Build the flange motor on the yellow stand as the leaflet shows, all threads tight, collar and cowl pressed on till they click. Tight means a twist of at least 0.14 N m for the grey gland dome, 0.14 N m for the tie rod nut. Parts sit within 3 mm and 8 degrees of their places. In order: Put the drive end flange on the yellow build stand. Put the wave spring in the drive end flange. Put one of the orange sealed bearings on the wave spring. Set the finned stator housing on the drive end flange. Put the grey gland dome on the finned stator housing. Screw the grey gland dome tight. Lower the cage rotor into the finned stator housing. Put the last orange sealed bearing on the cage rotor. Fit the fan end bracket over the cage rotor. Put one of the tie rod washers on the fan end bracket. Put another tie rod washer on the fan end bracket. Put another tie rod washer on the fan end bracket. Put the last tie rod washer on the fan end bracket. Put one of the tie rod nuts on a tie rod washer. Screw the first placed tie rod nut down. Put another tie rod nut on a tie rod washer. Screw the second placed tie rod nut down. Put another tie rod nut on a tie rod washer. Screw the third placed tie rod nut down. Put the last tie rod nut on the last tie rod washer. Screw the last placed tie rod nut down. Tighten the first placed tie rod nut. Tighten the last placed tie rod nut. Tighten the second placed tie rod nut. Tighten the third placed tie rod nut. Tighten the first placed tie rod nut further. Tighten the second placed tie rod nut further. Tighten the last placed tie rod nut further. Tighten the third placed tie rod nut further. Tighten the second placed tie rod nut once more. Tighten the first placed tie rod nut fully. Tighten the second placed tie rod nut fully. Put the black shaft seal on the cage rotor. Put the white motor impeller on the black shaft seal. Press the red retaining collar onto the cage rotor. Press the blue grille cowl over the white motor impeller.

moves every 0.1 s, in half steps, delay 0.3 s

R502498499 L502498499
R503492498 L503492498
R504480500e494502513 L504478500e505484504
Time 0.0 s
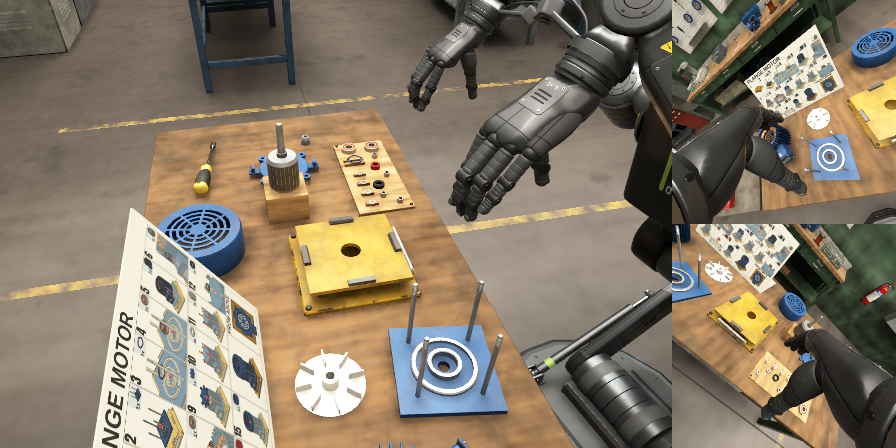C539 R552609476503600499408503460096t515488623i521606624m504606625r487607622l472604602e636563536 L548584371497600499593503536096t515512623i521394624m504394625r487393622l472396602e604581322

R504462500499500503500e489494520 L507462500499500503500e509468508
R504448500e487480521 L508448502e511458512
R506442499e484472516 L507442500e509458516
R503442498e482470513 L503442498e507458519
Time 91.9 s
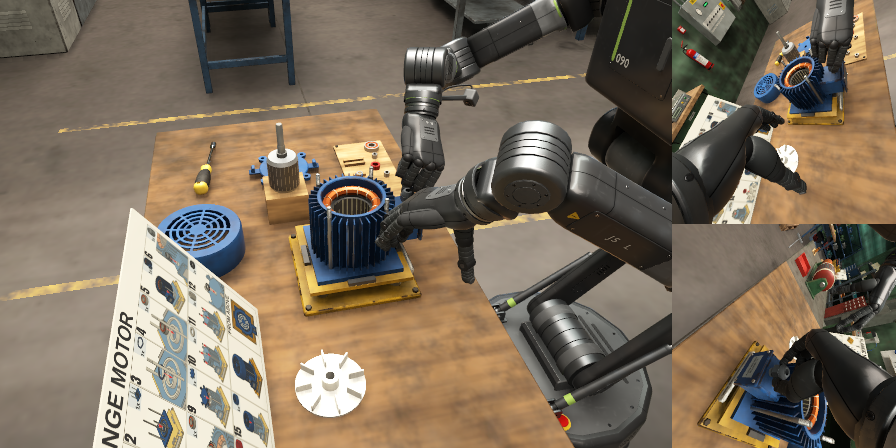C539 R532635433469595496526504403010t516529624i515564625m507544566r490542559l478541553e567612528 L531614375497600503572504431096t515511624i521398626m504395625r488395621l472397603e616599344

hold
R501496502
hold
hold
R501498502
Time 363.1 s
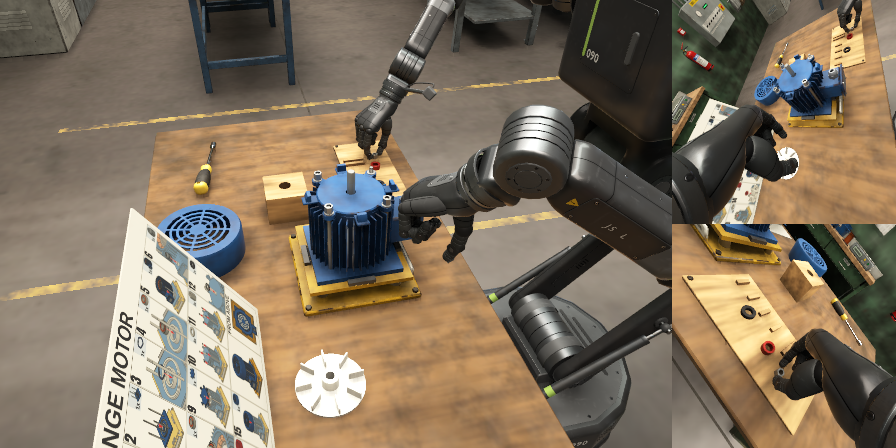C539 R523669524503600499422502438005t515532624i515562625m506544574r491541566l479539560e581579594 L532611377497600502572504431022t515479624i515428625m506456574r490460566l479461559e614601346

Rt500505498i500494498m500500499r499500499l500500499
Rt501510497i501491497m500500497r499500497l501500497
Rt501511497i502490497
Rt501511497m500500497r500500497l501501497
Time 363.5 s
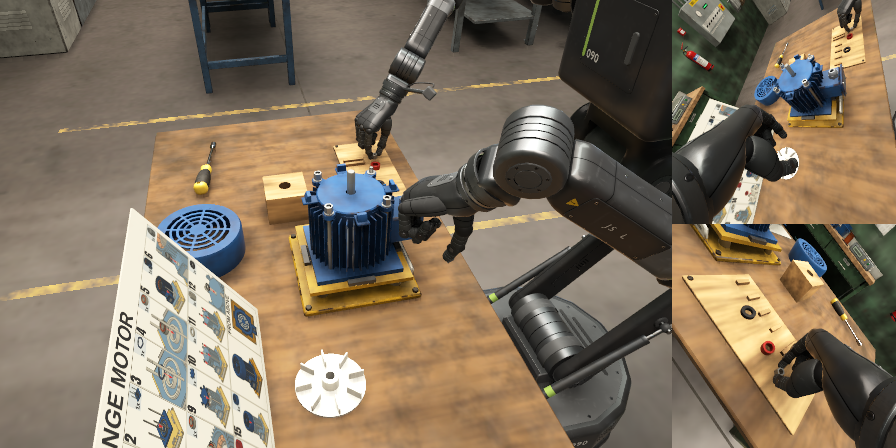C539 R523669524503600499422502438003t515534624i516559625m506544574r491541566l479539560e581579594 L532611377497600502572504431022t515479624i515428625m506456574r490460566l479461559e614601346

Ri502489497m500500497r500500497l501501497
Ri501489496m500500497
Rm500500497r500500497l500500498
hold
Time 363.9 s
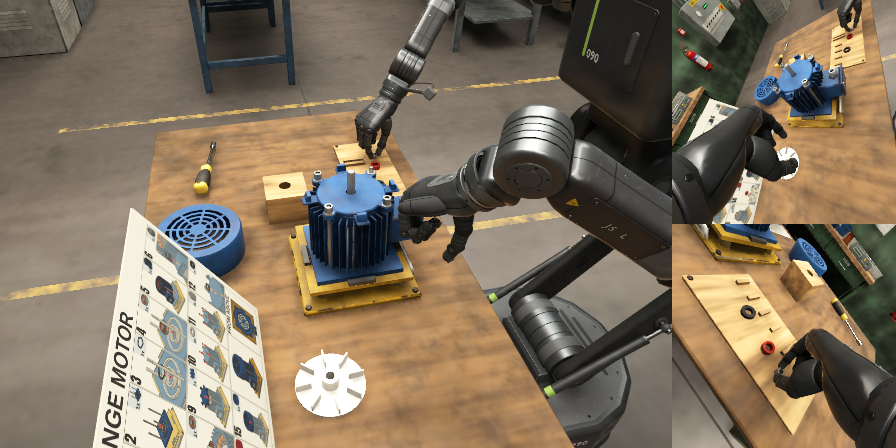C539 R523669524503600499422502438001t515535624i516558625m506544571r490540563l479539556e581579594 L532611377497600502572504431022t515479624i515428625m506456574r490460566l479461559e614601346

Rm500500497r500501497l500500498
R502494499
R500476493
R500458484500496500500i502490497m500500497r500501498l500501499
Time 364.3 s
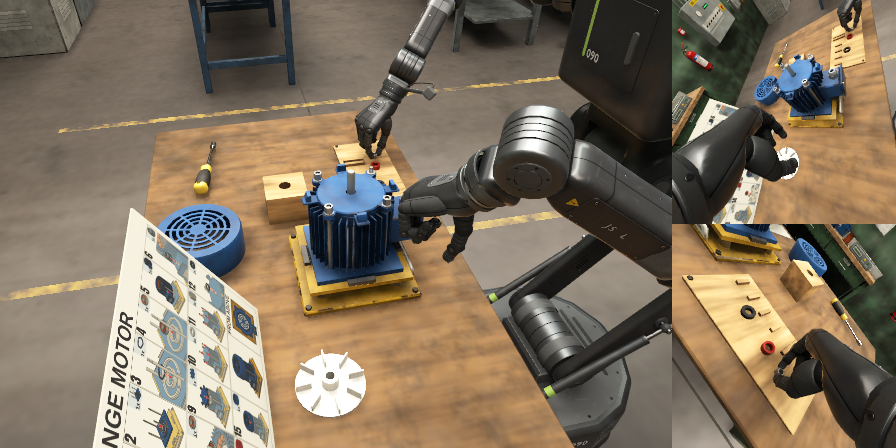C539 R523669524503600499422502438001t515535624i516558625m507544568r490540560l479540554e581579594 L532611377497600502572504431022t515479624i515428625m506456574r490460566l479461559e614601346

R496452465500490500500
R496454445500486500500
R495448420500480500500
R496440401500474500500t502511497m500501499r500501499l500501499e444486463
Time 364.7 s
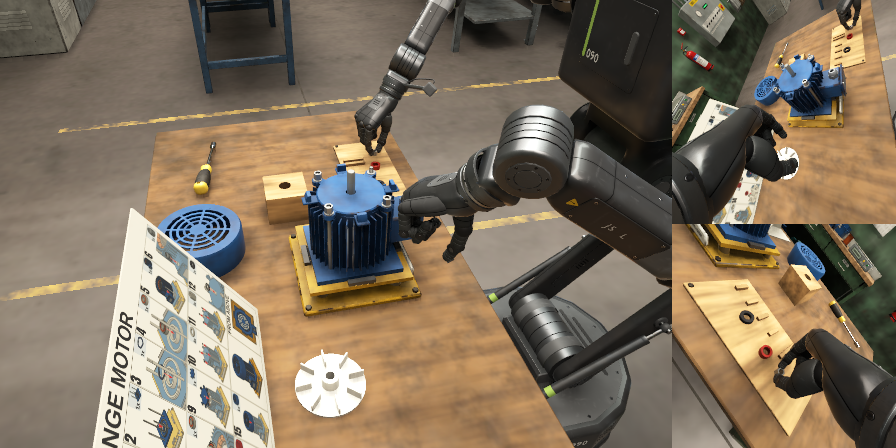C539 R522665523503600499422502437001t515535624i516558625m507544565r490541558l479540552e582577594 L532611377497600502572504431022t515479624i515428625m506456574r490460566l479461559e614601346

R491436388500470500500e428476447
R488434380500468500500e424478435
R487432381500468500500e425472430
R488428382500468500500e430472423
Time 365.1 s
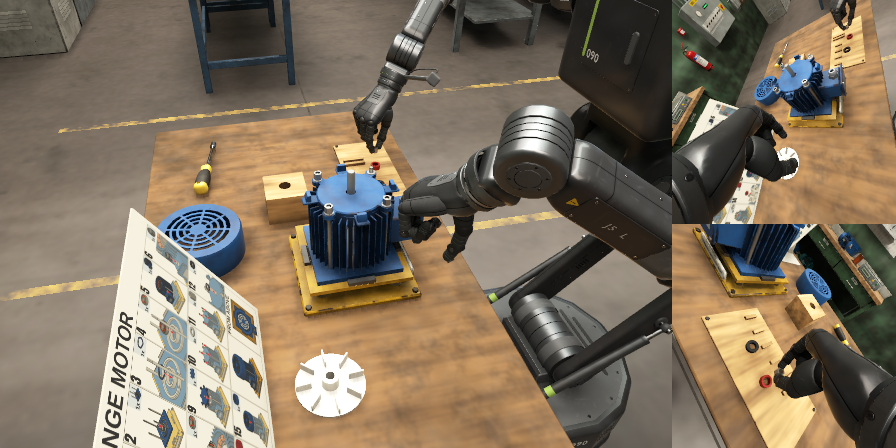C539 R521653505503600500433502425001t515535624i516558626m507545563r490542556l478541551e570574586 L532611377497600502572504431022t515479624i515428625m506456574r490460566l479461559e614601346

R489428381500468500500e434470418
R488426380498470501500e439468410
R489432384500470500500
R486426388498470501500
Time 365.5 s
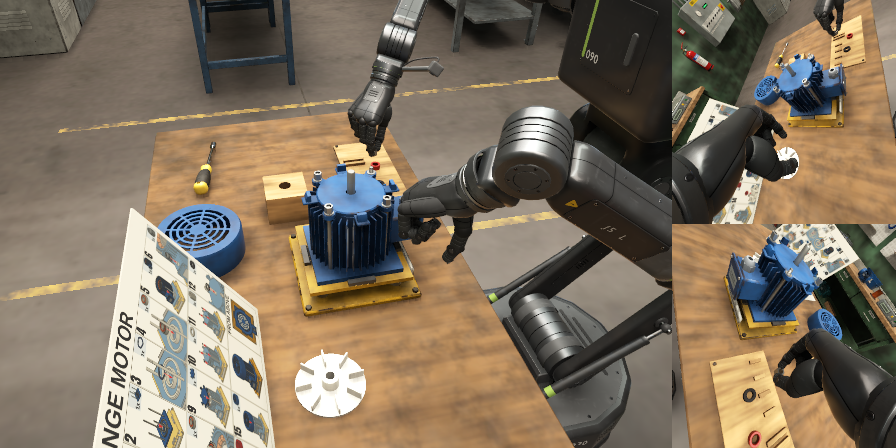C539 R519642484504600501450503414001t516535624i516558626m507545562r490543556l478542551e559570575 L532611377498600502572503431022t515479624i515428625m506456574r490460566l479461559e614601346

R490434402498472501500
R493440416498476501500
R495456436500482500500
R496472454500488500500
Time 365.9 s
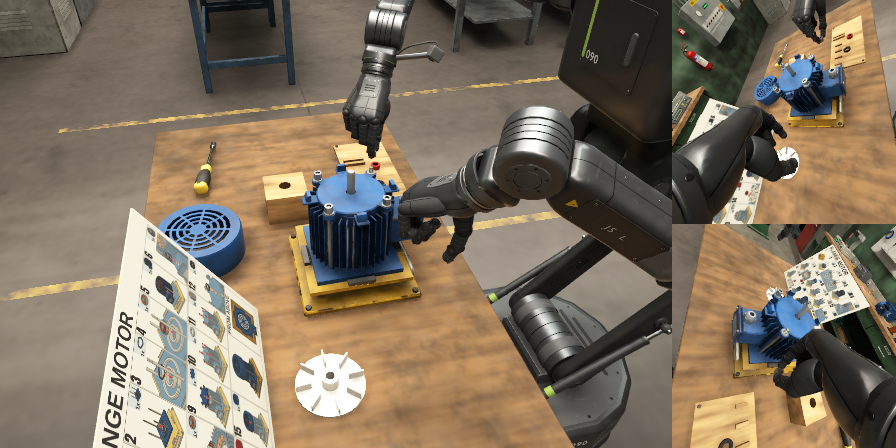C539 R516625457503600502472502404001t516535624i516558626m507545562r490543556l478542551e546563552 L532611376497600502572504431022t515479624i515428625m506456574r490460566l479461559e614601346

R497498471498492501500
R499516487e496508486
R499516498498498501500e498504492
hold
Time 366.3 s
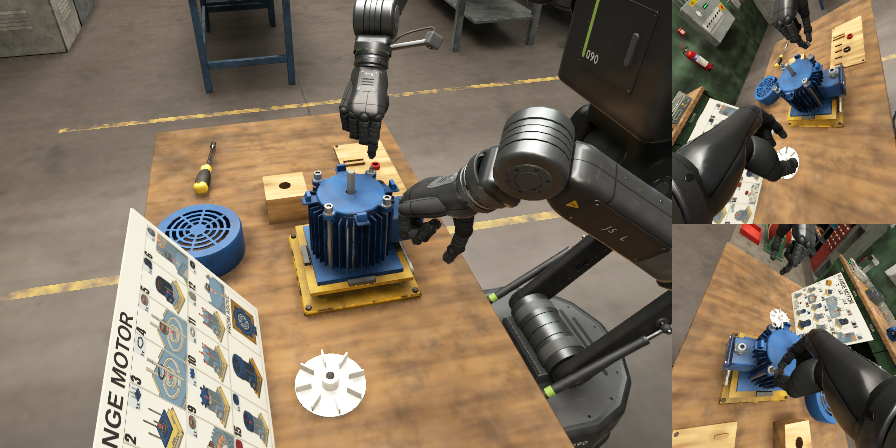C539 R515618444503600502484503401001t516535624i516558626m507545562r490543556l478542551e543562543 L532611376497600502572504431022t515479624i515428625m506456574r490460566l479461559e614601346

hold
R503498501
hold
hold
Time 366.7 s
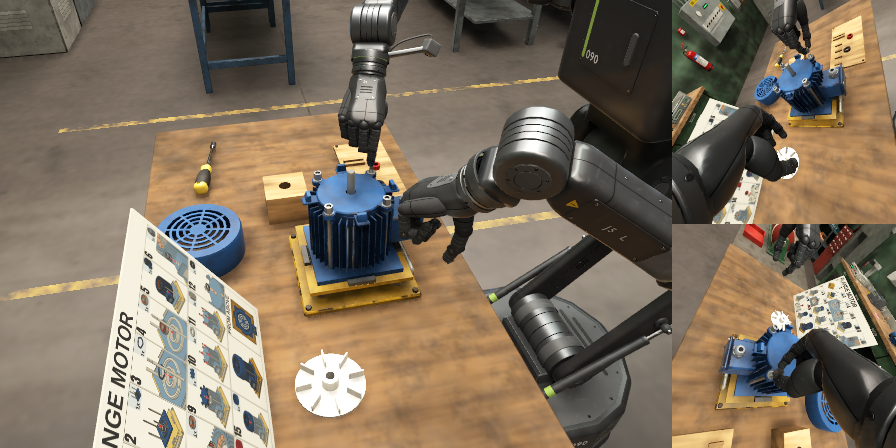C539 R515620442503600501486502401001t516535624i516558626m507545562r490543556l478542551e543563541 L532611377497600502572504431022t515479624i515428625m506456574r490460566l479461559e614601346

hold
R502498503
R503498505
R504498507
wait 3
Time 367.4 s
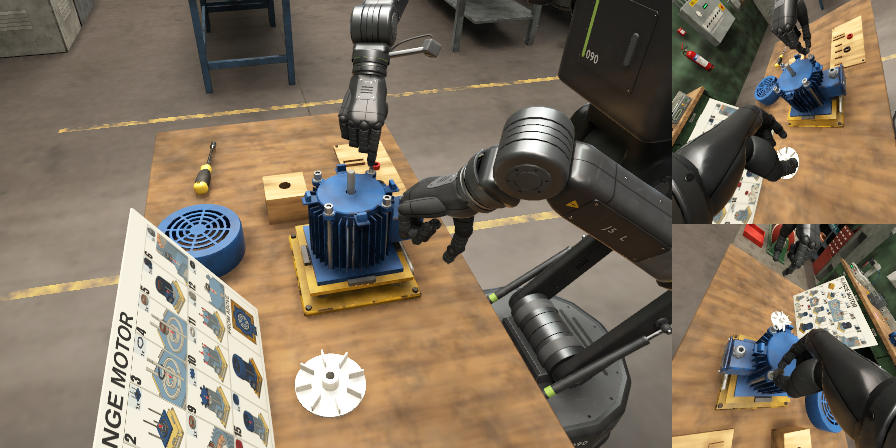C539 R515620442503600501486502401001t516535624i516558626m507545562r490543556l478542551e543563541 L532611376497600502572504431022t515479624i515428625m506456574r490460566l479461559e614601346

R501498502
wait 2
R501506502
R502512499
R502512499
hold
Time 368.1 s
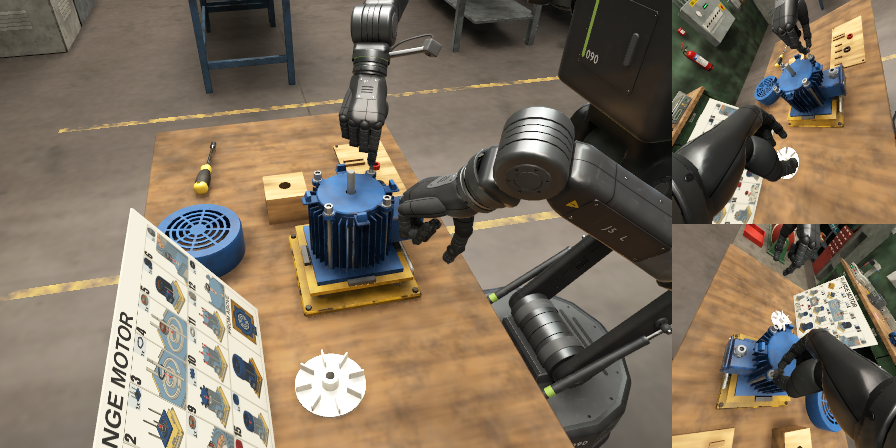C539 R515620443503600501486502401001t516535624i516558626m507545562r490543556l478542551e543563541 L532611376497600502572504431022t515479624i515428625m506456574r490460566l479461559e614601346

R502498503
hold
hold
hold
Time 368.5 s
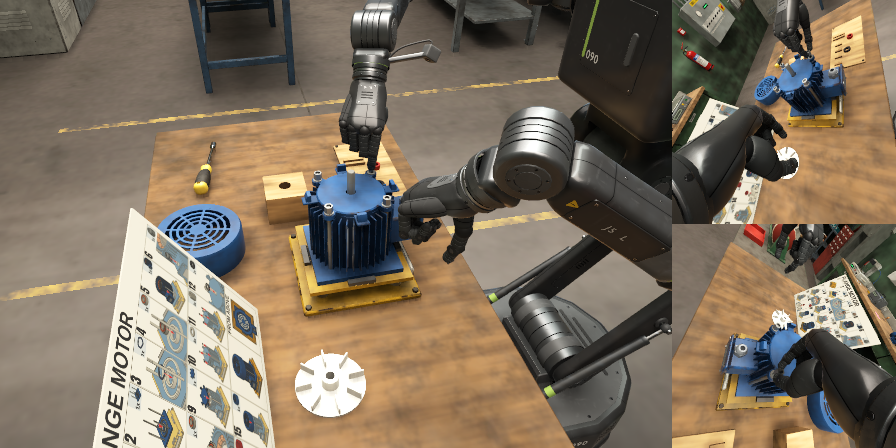C539 R515623442503600501486502401001t516535624i516558626m507545562r490543556l478542551e543565541 L532611376497600502572504431022t515479624i515428625m506456574r490460566l479461559e614601346

R499496503
R500494504
R500494504t503510497
hold
hold
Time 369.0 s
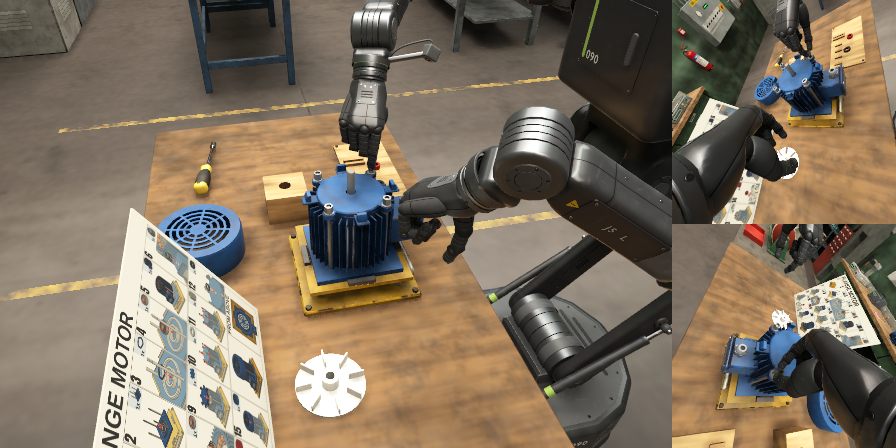C539 R515622443503600501486502401001t516535624i516558626m507545562r490543556l478542551e543564541 L532611376497600502572504431022t515479624i515428625m506456574r490460566l479461559e614601346

hold
hold
hold
hold
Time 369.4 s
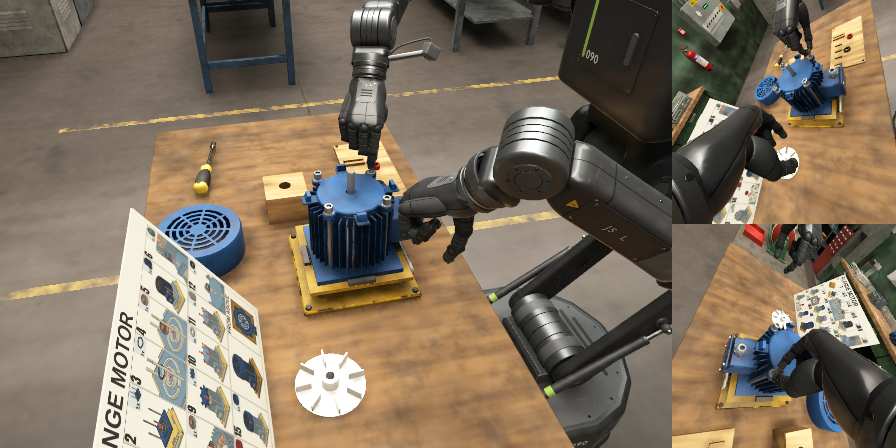C539 R515622443503600501486502401002t517535624i516558626m507545562r490543556l478542551e543564541 L532611376497600502572504431022t515479624i515428625m506456574r490460566l479461559e614601346

R502500503t500510497
hold
R502502503
hold
R501502502
hold
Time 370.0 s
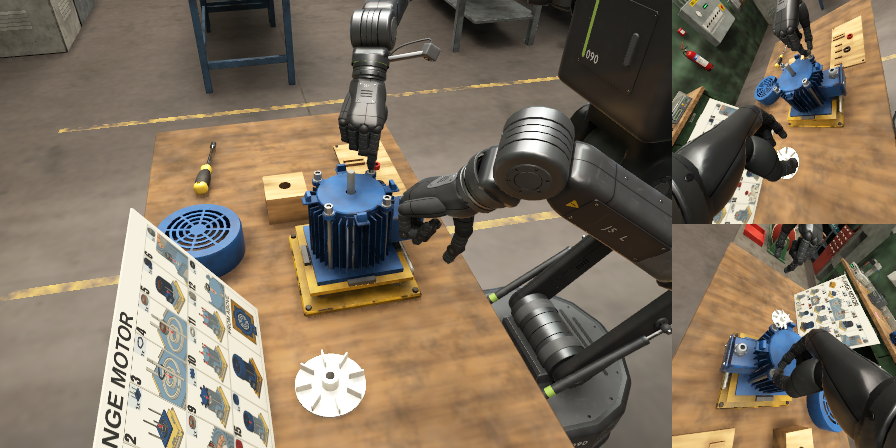C539 R515622443503600501486502401002t517535624i516558626m507545562r490543556l478542551e543564541 L532611376497600502572504431022t515479624i515428625m506456574r490460566l479461559e614601346

hold
R502500503
hold
hold
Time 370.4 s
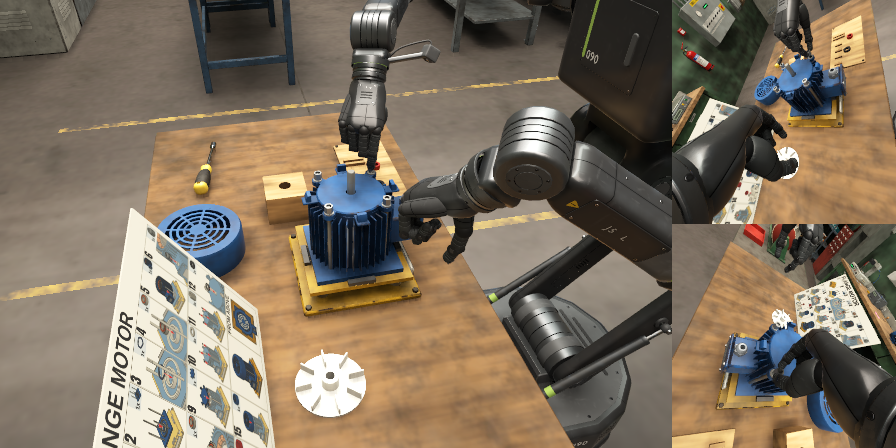C539 R515623443503600501486502401002t517535624i516558626m507545562r490543556l478542551e543565541 L532611376497600502572504431022t515479624i515428625m506456574r490460566l479461559e614601346

hold
hold
R502500503
hold
hold
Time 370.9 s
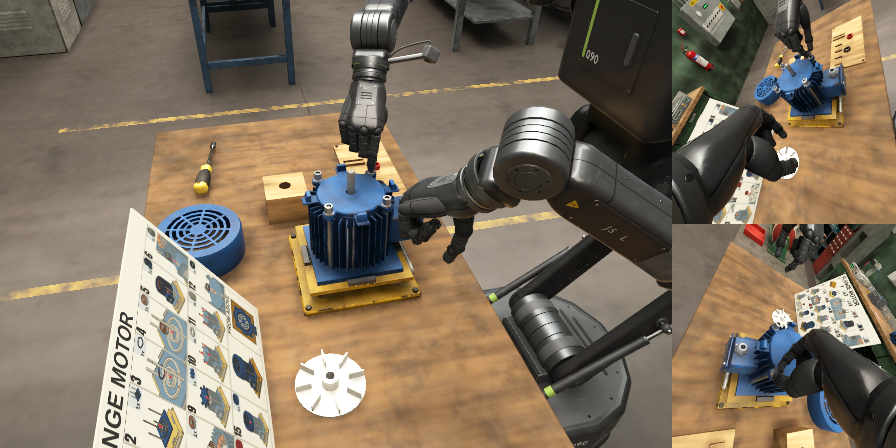C539 R515623443503600501486502401001t517535624i516558626m507545562r490543556l478542551e543565541 L532611376497600502572504431022t515479624i515428625m506456574r490460566l479461559e614601346

R501500502
R502502503
hold
hold
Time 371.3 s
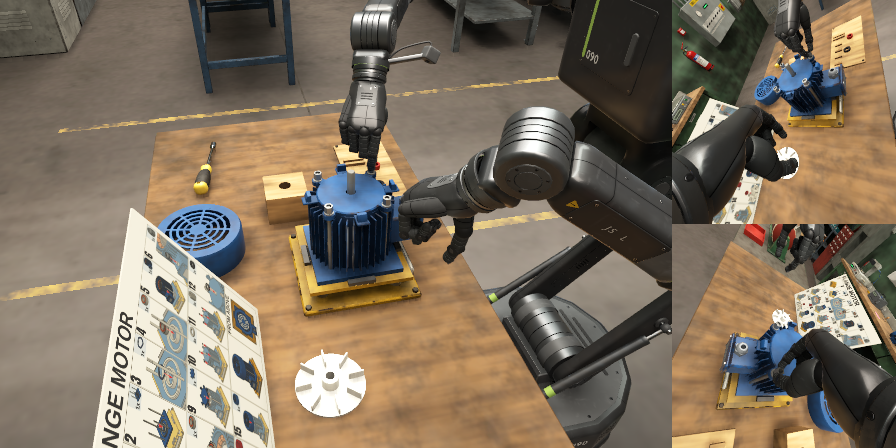C539 R515623443503600501486502401001t517536624i516559626m507545562r490543556l478542551e543565541 L532611376497600502572504431022t515479624i515428625m506456574r490460566l479461559e614601346

Rt500507498i501491497
Rt500502499i500497499
Rt500499500i500501500
Ri500501500
Rt500498500i500501500
R501498502t500497500i500502500
Rt500496500i500503499
Ri500503499
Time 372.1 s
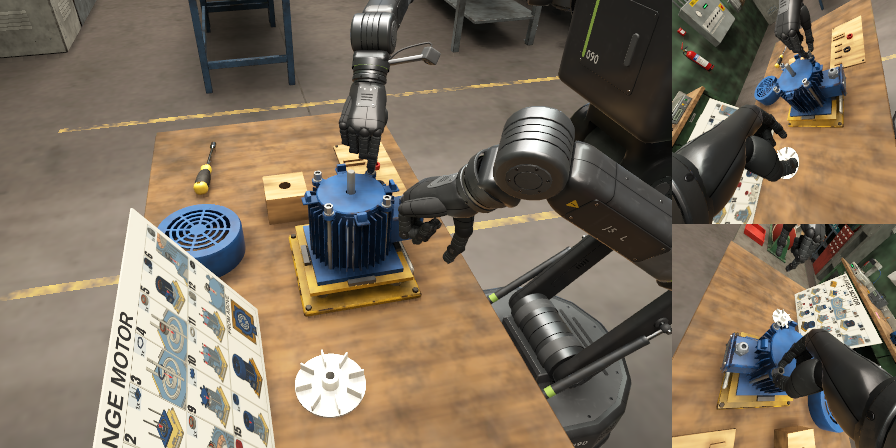C539 R515624443503600501486502401003t517535624i516561626m507545562r490543556l478542551e543565541 L532611376497600502572504431022t515479624i515428625m506456574r490460566l479461559e614601346

Rm500499503r500499502l500499502
Rt499499500i499501500m500498507r500499504l500499503
Rt498500500i499499500m499499511r500498510l501497509
R501502502502500499500t499504499i500497499l501498507
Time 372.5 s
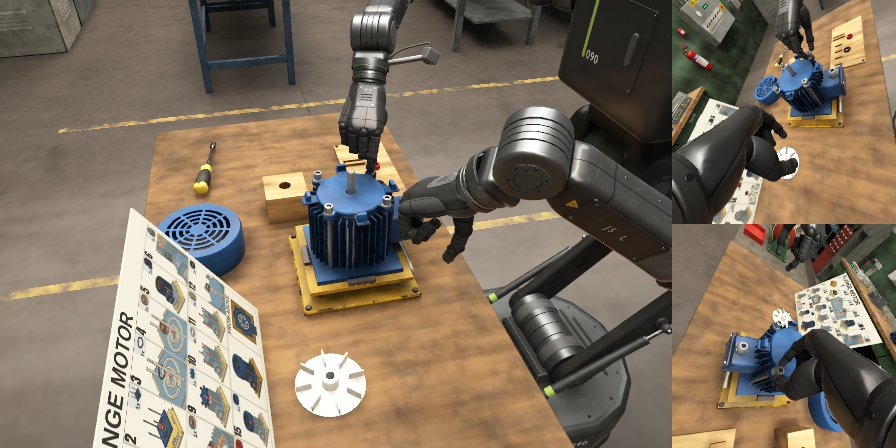C539 R515624443503600501486502401008t517531624i516564625m507545562r490543556l478542551e543565541 L532611377497600502572504431022t515479624i515428625m506456574r490460566l479461559e614601346

R501506502t499500500i500499500
Rt500503499i500497499r500500501
Rt501508498i501492498m500500498r500500498l500501498
Rt501514496i502486496m500500497r500500497l501500497
